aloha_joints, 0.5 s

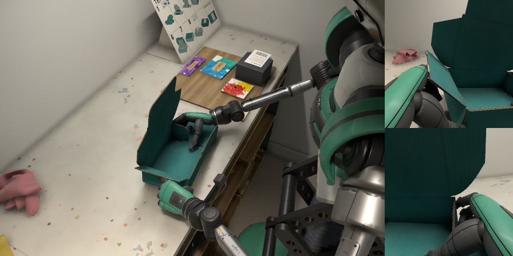R joints 3 36 -32 91 37 2 47, 493 -123 25, 38 74 -55, 92 -24 31, 67, tips 30 -11 122, 19 100 125, 7 44 74, -10 40 66, -21 39 59. L joints 11 57 -50 111 -42 -11 136, 434 99 76, 25 -72 -65, -95 -5 -32, 50, tips 15 1 124, 19 -83 126, 7 -44 74, -10 -40 66, -21 -39 59. Torso joints 333. Base. Camera 229 690 906, 18 -69 -70, -96 -28 2
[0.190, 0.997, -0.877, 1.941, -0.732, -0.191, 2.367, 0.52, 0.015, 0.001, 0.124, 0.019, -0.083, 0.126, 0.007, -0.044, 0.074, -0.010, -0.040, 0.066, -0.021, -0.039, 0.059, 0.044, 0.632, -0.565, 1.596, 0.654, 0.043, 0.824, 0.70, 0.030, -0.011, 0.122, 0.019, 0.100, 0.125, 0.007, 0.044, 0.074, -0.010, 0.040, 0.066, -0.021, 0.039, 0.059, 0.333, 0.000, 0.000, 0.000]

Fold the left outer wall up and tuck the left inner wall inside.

[0.221, 0.999, -0.906, 1.939, -0.720, -0.190, 2.352, 0.53, 0.015, -0.002, 0.125, 0.017, -0.093, 0.126, 0.007, -0.044, 0.074, -0.010, -0.040, 0.065, -0.021, -0.039, 0.059, 0.043, 0.609, -0.570, 1.576, 0.623, 0.063, 0.790, 0.55, 0.013, -0.008, 0.122, 0.021, 0.091, 0.127, 0.007, 0.044, 0.074, -0.010, 0.040, 0.066, -0.021, 0.039, 0.059, 0.333, 0.000, 0.000, -0.001]
